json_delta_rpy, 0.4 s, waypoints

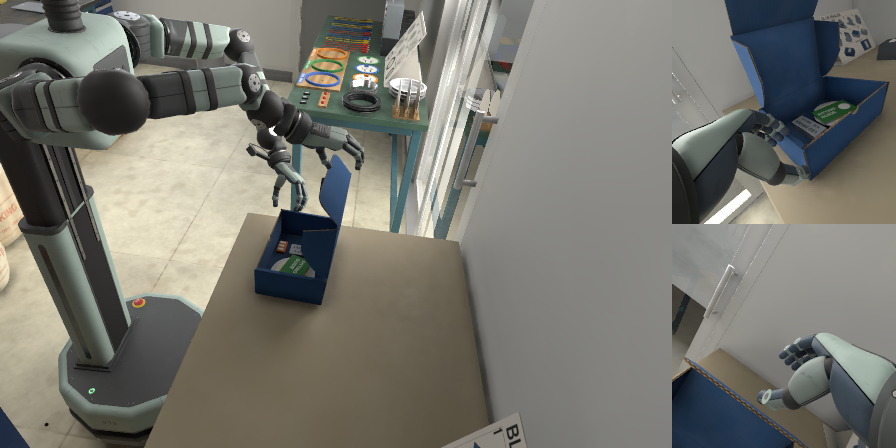R 643 -108 1145, 38 22 -90, 92 -9 37, 52, tips 13 7 105, 17 71 105, 3 72 105, -10 72 103. L 505 38 906, -9 -59 -80, -94 32 -13, 50, tips 13 -8 105, 18 -71 105, 3 -71 105, -10 -71 102. Base. Camera 633 -925 1628, 1 78 -62, 99 6 9

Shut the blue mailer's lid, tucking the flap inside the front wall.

{"right": {"position": {"x": 23.2, "y": -1.8, "z": -22.0}, "rotation": {"roll": 1.8, "pitch": 16.0, "yaw": 0.3}, "thumb": {"thumb_x": 0.1, "thumb_y": 0.2, "thumb_z": 0.0}, "middle": {"middle_x": 0.0, "middle_y": -0.5, "middle_z": 0.0}, "ring": {"ring_x": 0.0, "ring_y": -0.5, "ring_z": 0.0}}, "left": {"position": {"x": -1.2, "y": 0.3, "z": -4.9}, "rotation": {"roll": 0.6, "pitch": 0.7, "yaw": -0.1}, "grip": 0.61, "thumb": {"thumb_x": 0.1, "thumb_y": 0.3, "thumb_z": 0.0}, "index": {"index_x": -1.8, "index_y": 1.9, "index_z": 0.1}, "ring": {"ring_x": 0.0, "ring_y": 0.2, "ring_z": 0.0}}, "base": {"forward": 0.0, "left": -0.2, "turn_left": 0.0}}
